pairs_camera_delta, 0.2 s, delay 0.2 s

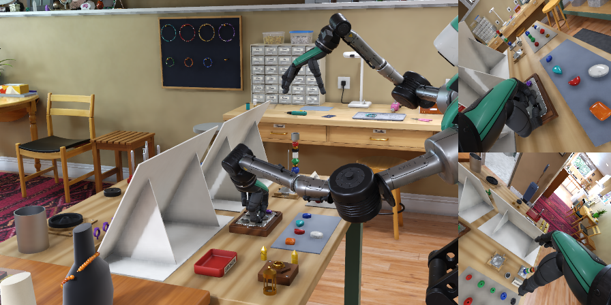R 229 -191 1786, 3 97 24, -94 -6 33, 96, tips 15 -12 123, 21 106 124, 4 106 125, -13 107 122, -28 104 102. L 79 182 1541, 3 97 25, -37 24 -90, 1, tips 18 -34 107, 19 -56 108, 6 -43 74, -10 -40 66, -21 -39 59. Base. Camera 583, -3 -97 -24

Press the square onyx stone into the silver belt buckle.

R: position x=-1 y=+0 z=+0 thumb thumb_x=+0 thumb_y=+0 thumb_z=+0 | L: position x=-1 y=-5 z=-3 rotation rx=-0.3 ry=-0.1 rz=-0.1 grip=-1 thumb thumb_x=+0 thumb_y=-2 thumb_z=-2 index index_x=+0 index_y=+4 index_z=-2 middle middle_x=+0 middle_y=+0 middle_z=-3 ring ring_x=+0 ring_y=+0 ring_z=-3 little little_x=+1 little_y=+0 little_z=-3 | base forward=+0 left=+0 turn_left=+0.0
